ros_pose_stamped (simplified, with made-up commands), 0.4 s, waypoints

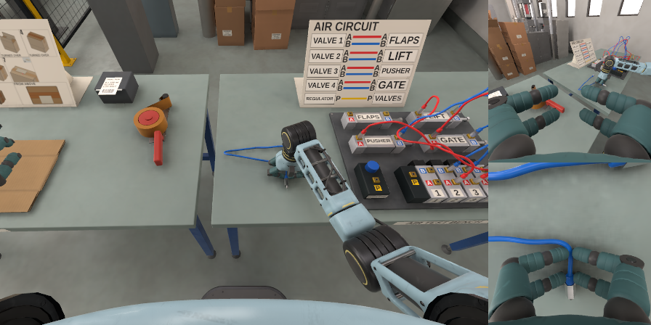R 506 -136 813, 9 -1 -100, -6 -100 1, 3, tips 19 -8 110, 19 11 110, -19 12 107, -19 -12 107. L 374 401 1164, 67 -71 -21, -73 -68 1, 26, tips 19 21 109, 19 -21 109, -19 -21 109, -19 21 109. Base. Head 0 57. Camera 121 3 1478, 54 0 -84, 0 -100 0
right_pose: {position: {x: 0.5059, y: -0.1364, z: 0.8126}, orientation: {x: 0.999, y: -0.028, z: 0.043, w: 0.004}}
right_gripper: {position: 0.0028}
right_thumb: {thumb_x: 0.0186, thumb_y: -0.0081, thumb_z: 0.1103}
right_index: {index_x: 0.0186, index_y: 0.0109, index_z: 0.1102}
right_middle: {middle_x: -0.0186, middle_y: 0.0123, middle_z: 0.1073}
right_ring: {ring_x: -0.0186, ring_y: -0.0123, ring_z: 0.1072}
left_pose: {position: {x: 0.3735, y: 0.4015, z: 1.1642}, orientation: {x: 0.714, y: -0.307, z: 0.576, w: 0.252}}
left_gripper: {position: 0.0264}
left_thumb: {thumb_x: 0.0186, thumb_y: 0.0211, thumb_z: 0.1092}
left_index: {index_x: 0.0186, index_y: -0.0215, index_z: 0.1092}
left_middle: {middle_x: -0.0186, middle_y: -0.0212, middle_z: 0.1087}
left_ring: {ring_x: -0.0186, ring_y: 0.0212, ring_z: 0.1090}
base: {forward: 0.0000, left: 0.0000, turn_left: 0.000}
head: {pan: 0.000, tilt: 0.997}

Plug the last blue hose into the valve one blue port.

right_pose: {position: {x: 0.5058, y: -0.1370, z: 0.8091}, orientation: {x: 0.999, y: -0.028, z: 0.041, w: 0.004}}
right_gripper: {position: 0.0000}
right_thumb: {thumb_x: 0.0186, thumb_y: 0.0019, thumb_z: 0.1013}
right_index: {index_x: 0.0186, index_y: -0.0051, index_z: 0.0972}
right_middle: {middle_x: -0.0186, middle_y: -0.0014, middle_z: 0.0993}
right_ring: {ring_x: -0.0186, ring_y: 0.0009, ring_z: 0.0995}
left_pose: {position: {x: 0.3746, y: 0.4011, z: 1.1640}, orientation: {x: 0.710, y: -0.309, z: 0.577, w: 0.258}}
left_gripper: {position: 0.0266}
left_thumb: {thumb_x: 0.0186, thumb_y: 0.0217, thumb_z: 0.1092}
left_index: {index_x: 0.0186, index_y: -0.0224, index_z: 0.1089}
left_middle: {middle_x: -0.0186, middle_y: -0.0210, middle_z: 0.1087}
left_ring: {ring_x: -0.0186, ring_y: 0.0216, ring_z: 0.1090}
base: {forward: 0.0000, left: 0.0001, turn_left: 0.000}
head: {pan: -0.002, tilt: 0.996}
